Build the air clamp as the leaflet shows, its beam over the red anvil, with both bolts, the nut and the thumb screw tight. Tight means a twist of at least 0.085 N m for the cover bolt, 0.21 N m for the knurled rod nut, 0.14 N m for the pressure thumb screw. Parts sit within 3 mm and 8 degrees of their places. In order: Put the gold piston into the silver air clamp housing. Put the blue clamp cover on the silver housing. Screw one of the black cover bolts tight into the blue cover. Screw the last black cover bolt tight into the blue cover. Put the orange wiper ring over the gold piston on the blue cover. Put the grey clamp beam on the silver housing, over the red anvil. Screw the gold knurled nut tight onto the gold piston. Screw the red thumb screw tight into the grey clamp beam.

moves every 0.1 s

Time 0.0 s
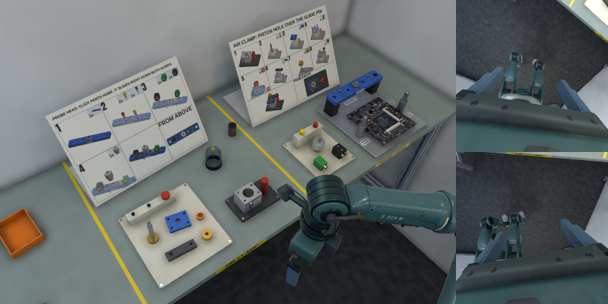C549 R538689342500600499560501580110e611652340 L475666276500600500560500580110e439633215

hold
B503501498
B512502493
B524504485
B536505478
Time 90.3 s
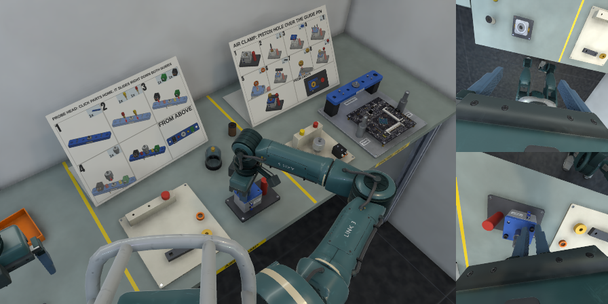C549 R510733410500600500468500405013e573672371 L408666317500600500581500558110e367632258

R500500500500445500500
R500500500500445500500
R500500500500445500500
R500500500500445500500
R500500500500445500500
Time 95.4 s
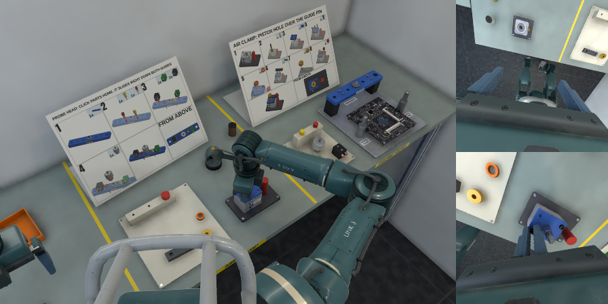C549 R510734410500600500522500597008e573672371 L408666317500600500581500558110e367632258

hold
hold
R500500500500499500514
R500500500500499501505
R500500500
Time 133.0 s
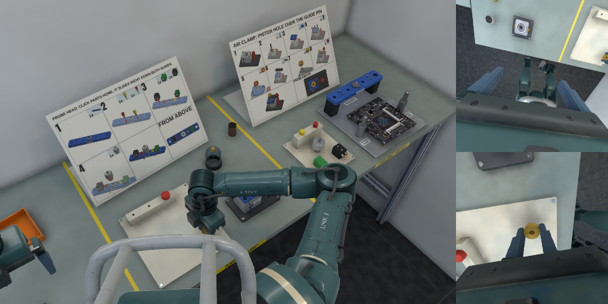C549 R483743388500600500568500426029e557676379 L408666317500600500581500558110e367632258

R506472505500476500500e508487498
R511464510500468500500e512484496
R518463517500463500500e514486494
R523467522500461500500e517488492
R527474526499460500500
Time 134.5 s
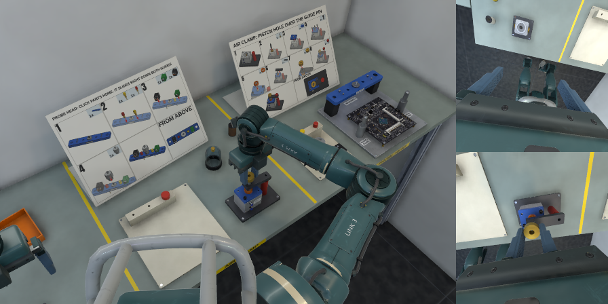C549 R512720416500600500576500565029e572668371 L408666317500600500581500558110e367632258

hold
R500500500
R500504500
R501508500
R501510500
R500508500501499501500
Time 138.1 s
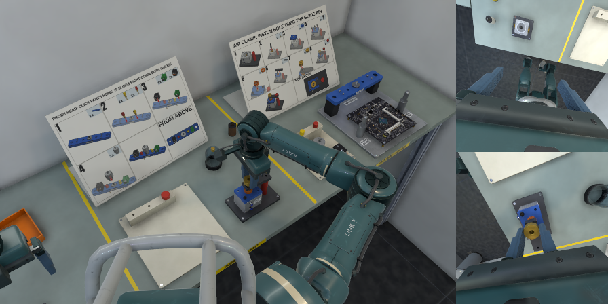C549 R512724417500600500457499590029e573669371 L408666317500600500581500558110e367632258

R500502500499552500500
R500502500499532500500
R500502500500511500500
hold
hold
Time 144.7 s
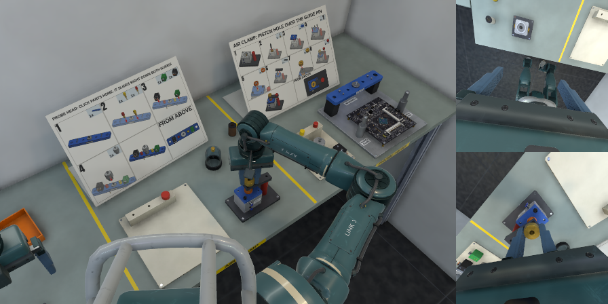C549 R512724417499600500400499496028e573670371 L408666317500600500581500558110e367632258

R500500499500556500500
R500500499500556500500e500497500 Le501500500
R500500500499556500500
R500500500499555500500
R500500499500556500500
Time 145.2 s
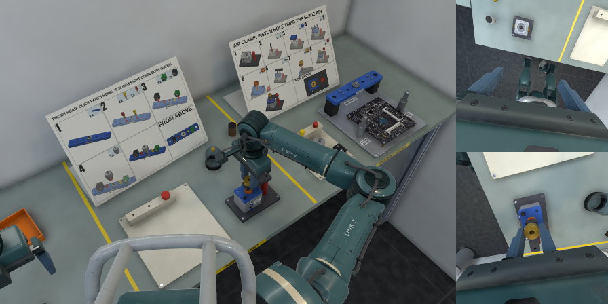C549 R512724417500600500447500585028e573669371 L408666317500600500581500558110e368632258

R500500499500555500500
R500500500500552500500
R500500500499533500500
hold
hold
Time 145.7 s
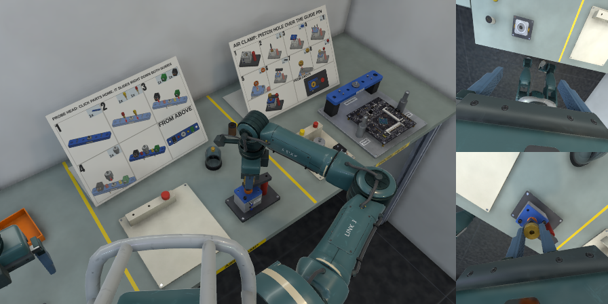C549 R512724417499600500505500600028e573670371 L408666317500600500581500558110e368632258

hold
R500500500500500500514
R500500500500500500512
hold
hold
R500500500500487500500
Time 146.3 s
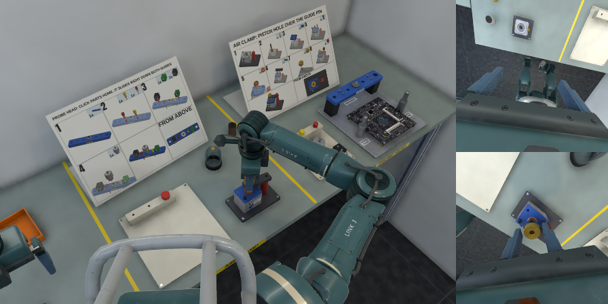C549 R512724417499600500505500600040e573670371 L408666317500600500581500558110e368632258

R500500500500465500500
R500500500500450500500e500497501
R500500500501445500500
R500500500501445500500
R500500500500445500500
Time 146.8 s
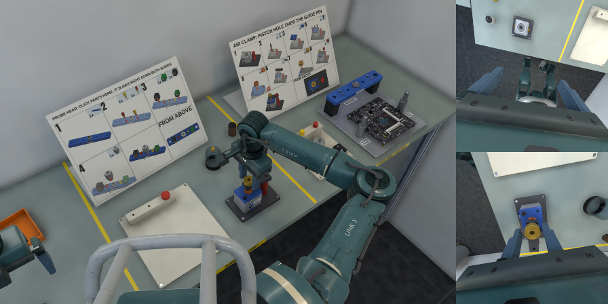C549 R512724417500600500427500568040e573669371 L408666317500600500581500558110e367632258

R500500500500444500500
R500500500500444500500
R500500500501445500500
R500500500501445500500e501498500
R500500500500444500500
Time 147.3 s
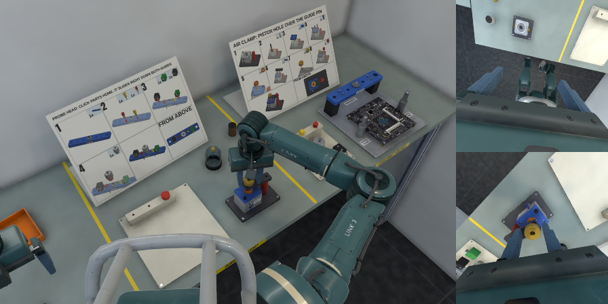C549 R512724417500600500404500470040e573669371 L408666317500600500581500558110e367631258

R500500500500444500500
R500500500500445500500
R500500500500444500500
R500500500500444500500
R500500500500445500500e500497500 Le501500500
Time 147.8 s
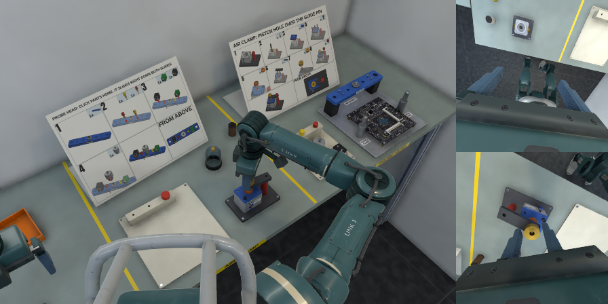C549 R512724417500600500479500402040e573670371 L408666317500600500581500558110e367631258

R500500500500445500500
R500500500500444500500
R500500500500444500500
R500500500500445500500
R500500500500445500500
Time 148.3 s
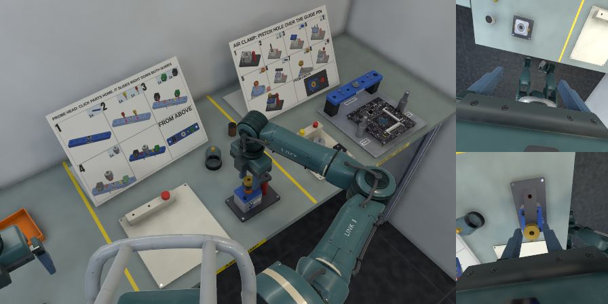C549 R512724417500600500575500433040e572669371 L408666317500600500581500558110e368631257

R500500500500445500500
R500500500500444500500e501498500
R500500500500444500500
R500500500500445500500
R500500500500445500500
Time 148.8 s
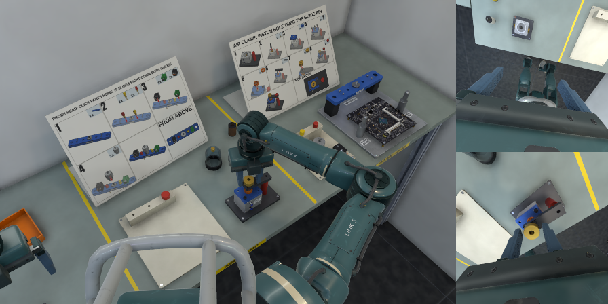C549 R512724417500600500595500532040e573669371 L408666317500600500581500558110e368631257

R500500500500457500500
R500500500500480500500
R500500500500495500500
hold
hold
R500500500500500500460
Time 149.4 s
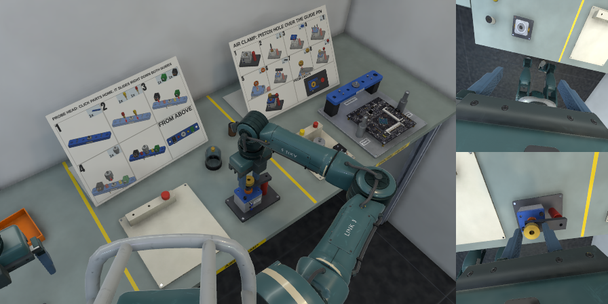C549 R512724417500600500575500566040e573670371 L408666317500600500581500558110e368631257

hold
hold
hold
hold
hold
R500500500500513500500
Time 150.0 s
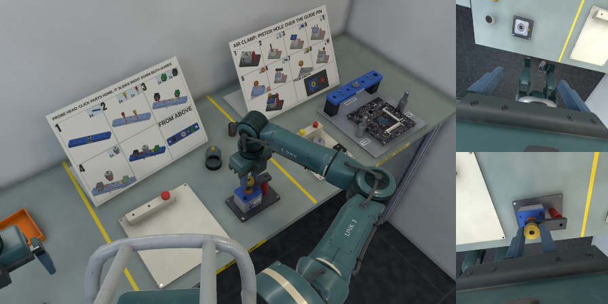C549 R512724417500600500575500566029e573670371 L408666317500600500581500558110e368631257

R500500500500535500500
R500500500500550500500e501498500
R500500500500555500500
R500500500500556500500
R501500500500556500500
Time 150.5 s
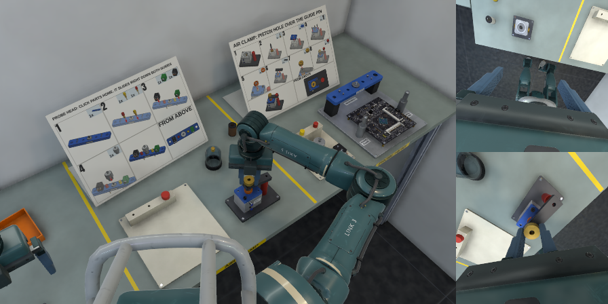C549 R512724416500600500599500485029e573669371 L408666317500600500581500558110e368631257

R501500500500556500500
R501500500500556500500
R501500500500556500500e500497501
R501500500500555499500
R501500500499555499500
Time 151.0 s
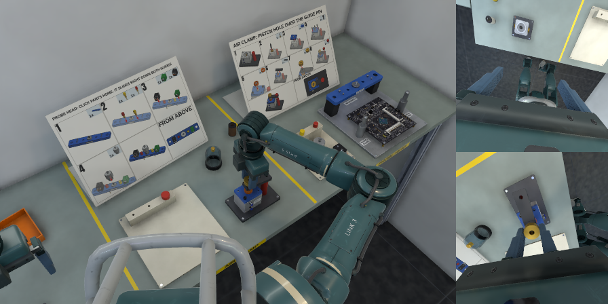C549 R512724417499600500536501407029e573669371 L408666317500600500581500558110e367631257

R501500500499556500500
R501500500500556500500
R501500500500555499500
R500500500500556499500
R500500499500556500500e500498501
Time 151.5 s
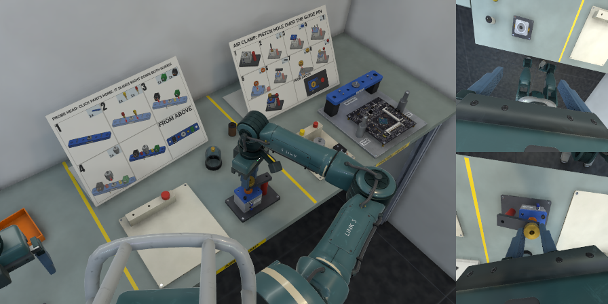C549 R512724417500600500436500423029e573670371 L408666317500600500581500558110e367631257

R501500499500555500500
R501500500499556500500
R500500499499556500500
R500500499500556499500
R500500499500555499500
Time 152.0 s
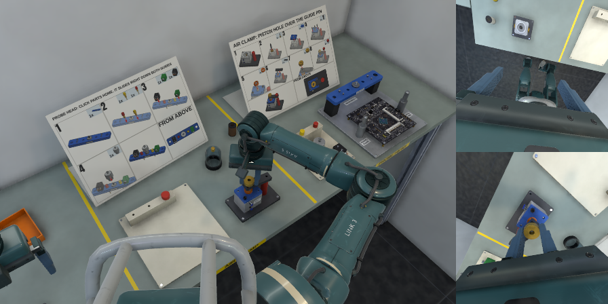C549 R512724417499600500402499518029e573670371 L408666317500600500581500558110e367631257

R500500499500555500500e500498501
R500500500499556500500
R500500500499556500500
R500500499500555500500
R500500499500555500500
